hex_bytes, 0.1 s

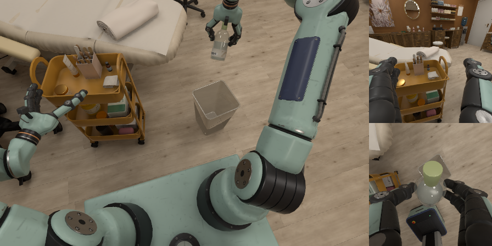R 175 633 772, 1 99 13, 98 2 -21, 62, tips 0 -44 176, 15 39 178, -15 41 178. L -460 586 430, 13 12 98, 99 -5 -12, 152, tips 0 92 177, 15 -91 178, -15 -91 178. Camera 1496, 0 89 46, 100 0 0

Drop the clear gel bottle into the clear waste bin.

82B87182C7F17EC81FB078008008008008008008008008008008007FF800800800000800800800800800800800800800
